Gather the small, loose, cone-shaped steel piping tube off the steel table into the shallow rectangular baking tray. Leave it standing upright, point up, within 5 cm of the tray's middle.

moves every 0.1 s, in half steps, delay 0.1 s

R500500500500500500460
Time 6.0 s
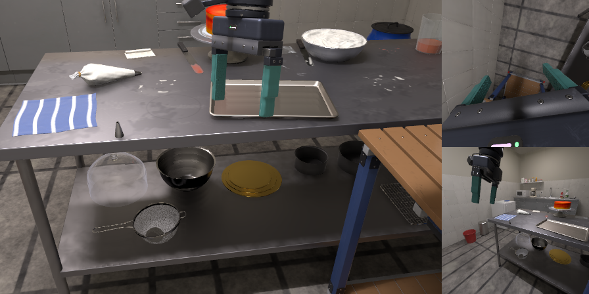C532 R508568388495597475442518580110e626478437

R494502511500500500460
R482508527500502502460
R466514552502504502500
R452522571501508504460
R439528591501510504480
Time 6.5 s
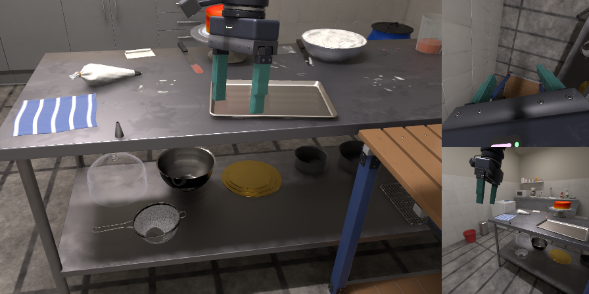C532 R506569391495597475443517580076e625478438

R431532604501512506500
R424536615502514509500
R421538620502516511500
R420540622504518511500
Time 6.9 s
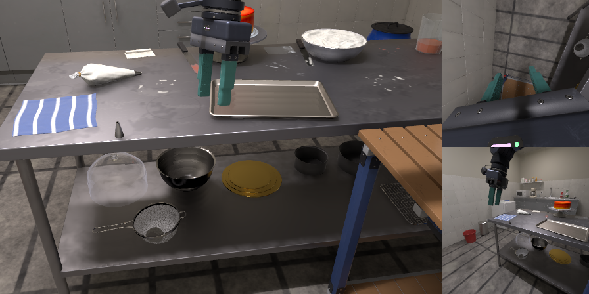C532 R495574406490597476447515583056e619481442

R419542620504518511500
R419540620504520511500
R417542619503520513500
R419544620503522513500
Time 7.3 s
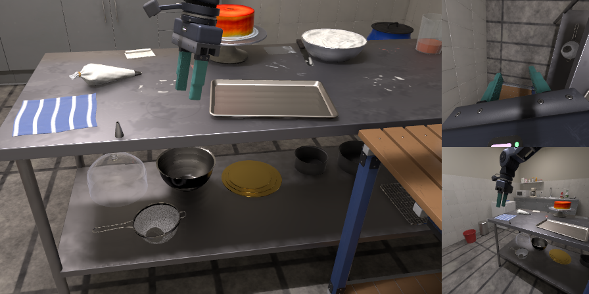C532 R482580425483596479455511588056e612486447

R417546617503522513500
R418548615503522513500
R417550617503520513500
R416550615503520513500
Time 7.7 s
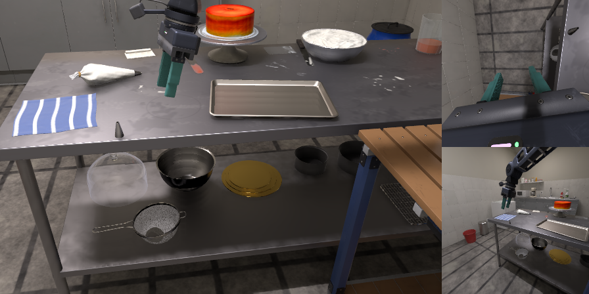C532 R470587443475595483465507593056e603492452

R416554615503520513500
R415556611503520513500
R415560609504518511500
R416566605502518511500
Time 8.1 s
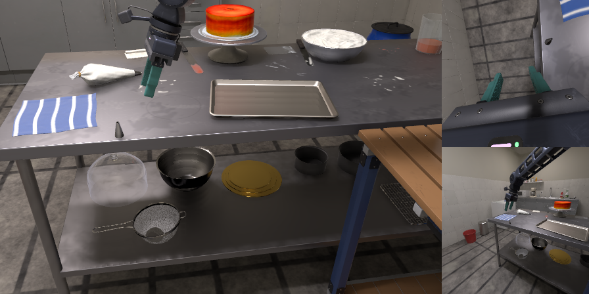C532 R456595461467594488475503597056e594501457

R415570598502516511500
R419574589502514509500
R426576576502512509500
R436574562
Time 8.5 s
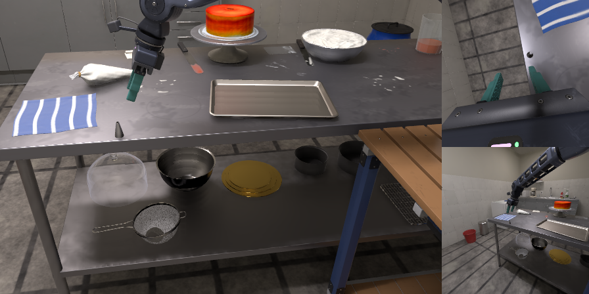C532 R443606476461592492483501599056e584514463

R446568544501506504500
R457560530
R468550516
R478536506
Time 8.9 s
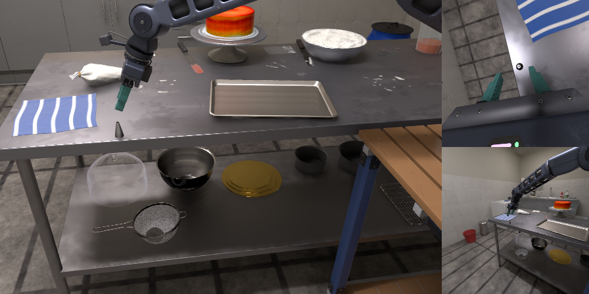C532 R433617484459591494487500599056e576527467

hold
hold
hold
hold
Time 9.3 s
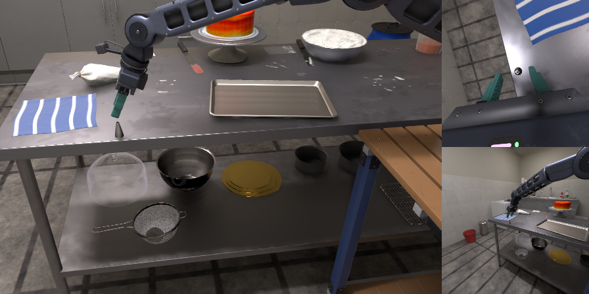C532 R431622485459591495487500599056e573532468

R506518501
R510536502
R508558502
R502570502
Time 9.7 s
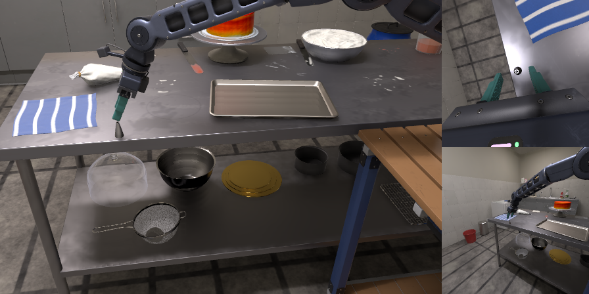C532 R431625485459591495487500599056e573532468

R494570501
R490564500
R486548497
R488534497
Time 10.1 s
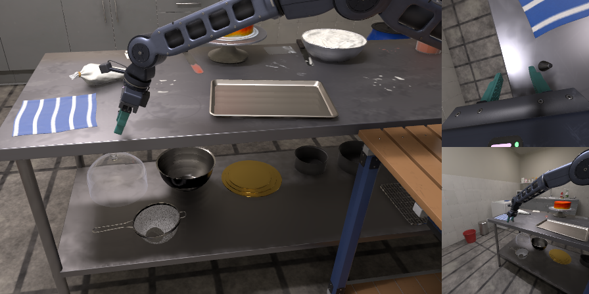C532 R431635485459591495487500599056e571537468

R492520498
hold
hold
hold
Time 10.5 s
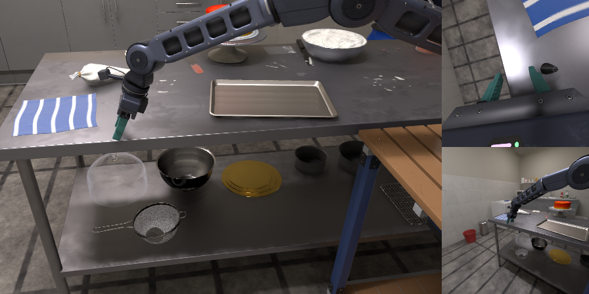C532 R429639485459591495487500599056e569541469

R500480500500502500500
R500456502
R500426508500504500500
R501414523500504500500
R504430556500506500500
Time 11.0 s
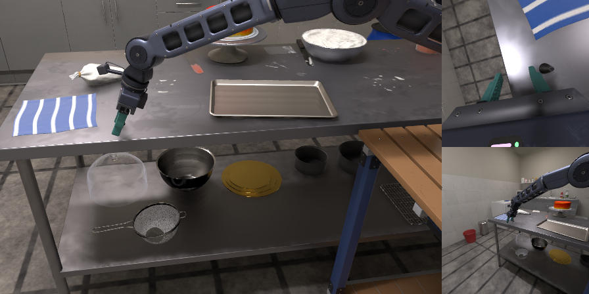C532 R429634485458591495488500599056e570539468

R506460585500508500500
R501506590
R495544572500506500500
R488566545
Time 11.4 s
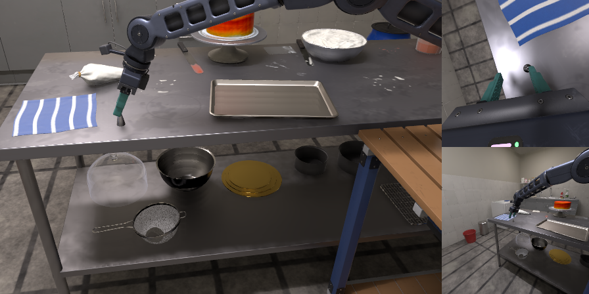C532 R430625496458591497492500600056e572536473

R485566521
R486556507
R489540502
R494526501
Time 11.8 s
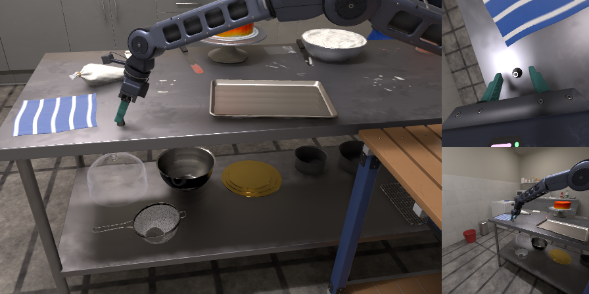C532 R428635501458591497493500600056e569543476

hold
hold
hold
hold
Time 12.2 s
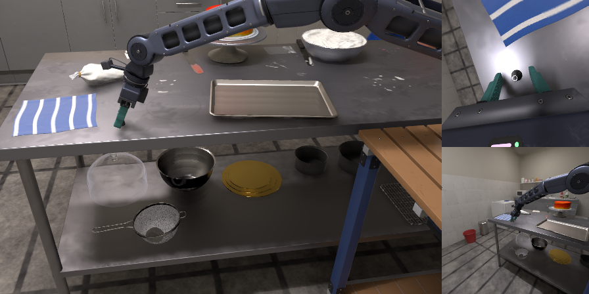C532 R427638501458591497494500600056e568546477

R500500500500500500461
hold
hold
hold
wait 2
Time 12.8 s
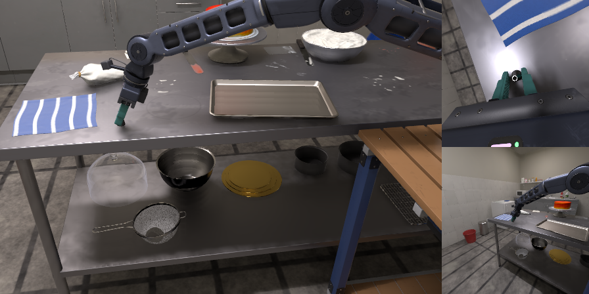C532 R427638501458591497494500600020e568546477

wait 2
R502494500500500500496
R502484500
R504468501
R506456501
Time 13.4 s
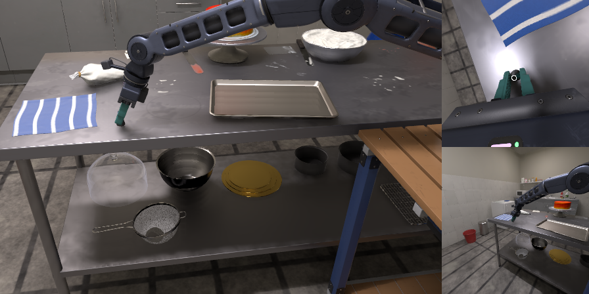C532 R427638501458591497494500600020e568546477

R509450504
R513452505
R513464505
hold
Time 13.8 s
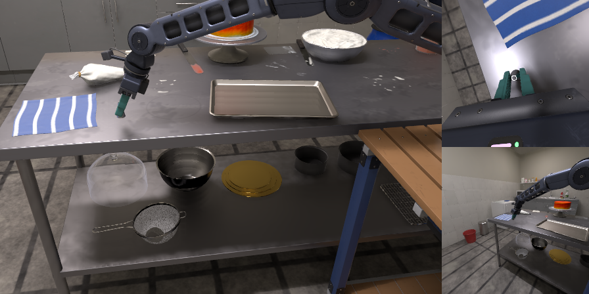C532 R428631502458591497494500600020e570541476

hold
hold
R500498500
hold
hold
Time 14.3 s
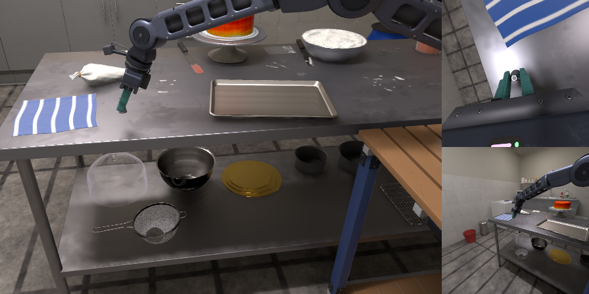C532 R429628502458591497494500600020e571538476

R521494509500502500500
R545490518
R576484529500504500500
R598482538500506500500e552394495
R619484544500510498500
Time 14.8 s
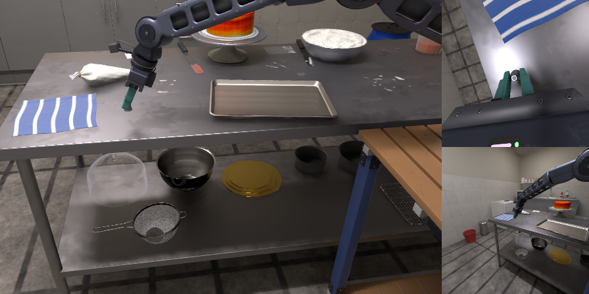C532 R434627504458591498494500600020e574531476

R635486549500512498500
R642490553500514498500
R645494556500514498500
R648498554498514498500
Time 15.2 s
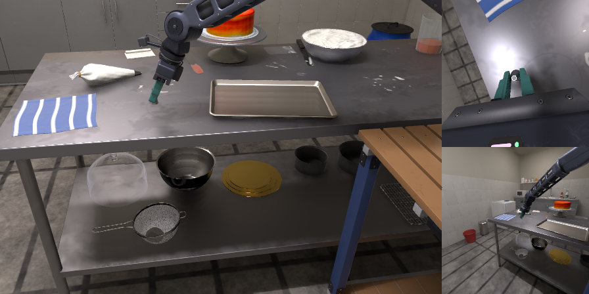C532 R454625512458591500500500600020e584513476

R648500554498516498500
R648502554499516496500
R647502556501516496500
R647502556501516496500
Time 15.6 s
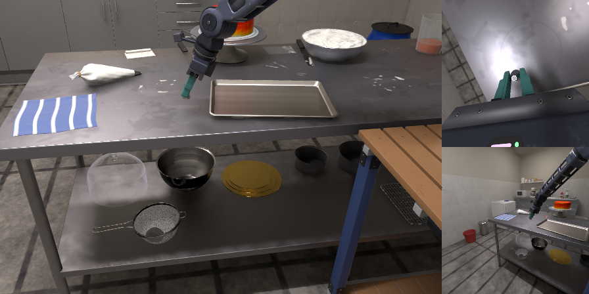C532 R477625520458591503508501600020e595499479

R647502556500516498500
R648502554500516498500
R647502556500514498500
R644504552500514498500
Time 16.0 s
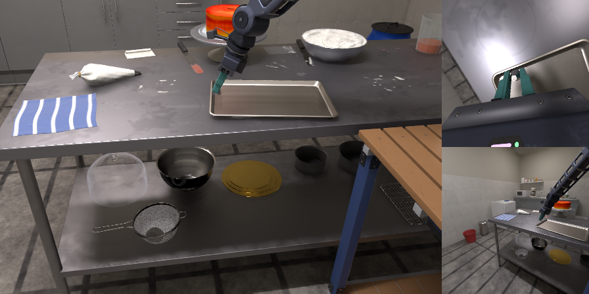C532 R500625530460591507517500599020e606488484

R640510553498512498500
R629518548498510498500
R617524544498508498500
R597532535
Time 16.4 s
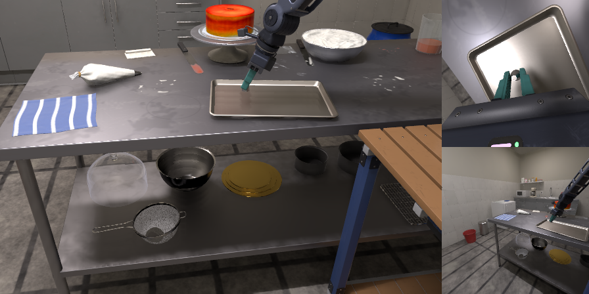C532 R521626538461592509524500597020e617480490

R580538529
R559544521
R542542515
R527538510
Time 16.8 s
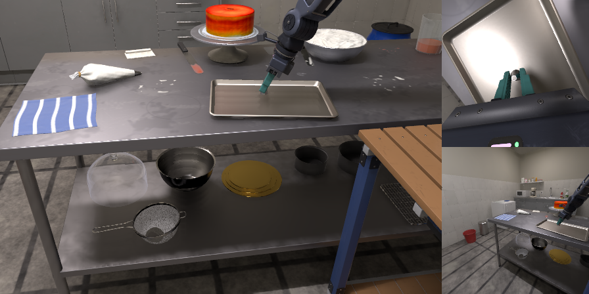C532 R535632543462592510526500597020e623478499

R515528505
R507518504
hold
hold
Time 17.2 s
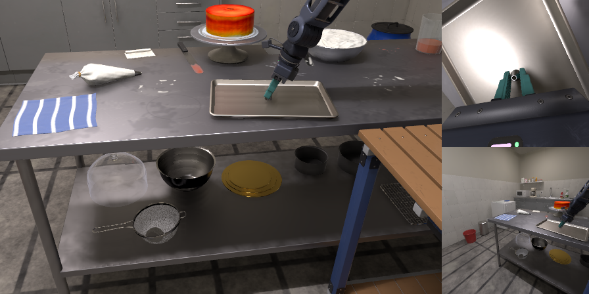C532 R538637545462592510526500597020e623480505

hold
R500500500500500500540
R500500500500500500540
R500500500500500500540
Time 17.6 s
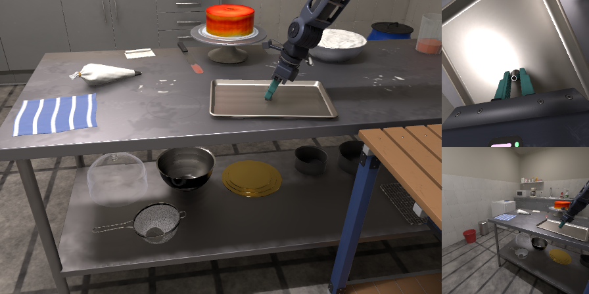C532 R539637545462592510526500597020e623480506

R500500500500500500540
hold
hold
hold
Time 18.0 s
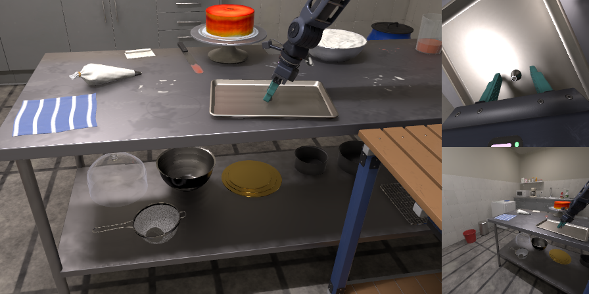C532 R539637545462592510526500597060e623480506

hold
R502496498
R507480497
R515456495
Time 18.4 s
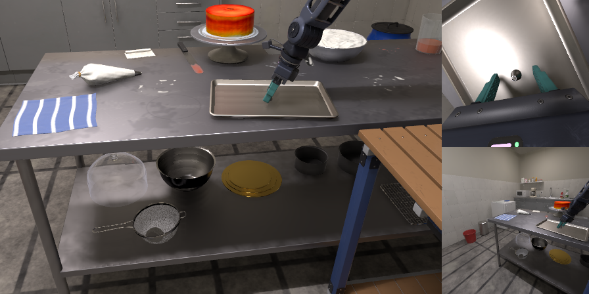C532 R539637545462592510526500597070e623480506

R526426493
R535400491e567444435
R539384490e582438426
R541380488e588440425
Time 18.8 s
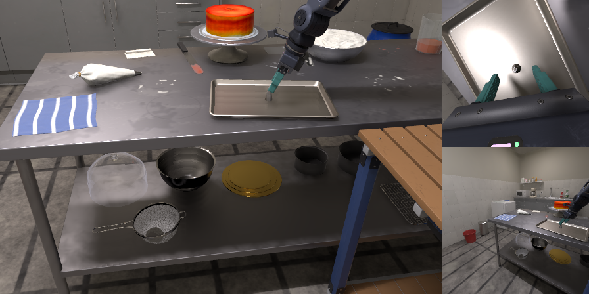C532 R543626544461592510526500597070e629474499

R539392488
R533412491
R522444494
hold
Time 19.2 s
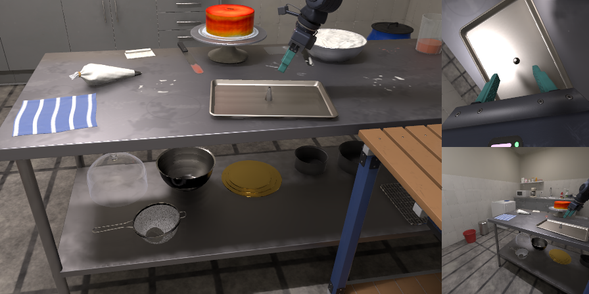C532 R548610542461592510526500597070e642466489

hold
R500498500
hold
hold
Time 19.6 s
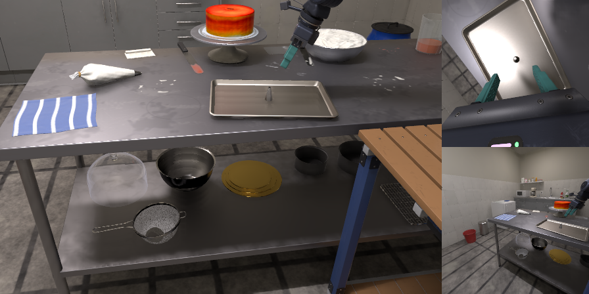C532 R549607542462592510526500597070e645464487

hold
hold
hold
hold
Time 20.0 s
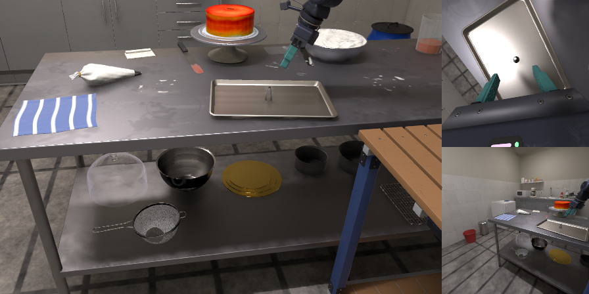C532 R549607542462592510526500597070e645464487

hold
hold
hold
hold
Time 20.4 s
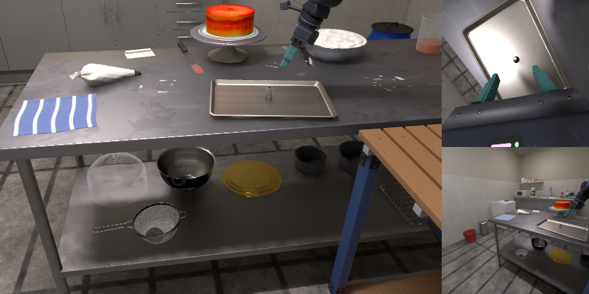C532 R549607542462592510526500597070e645464487

done
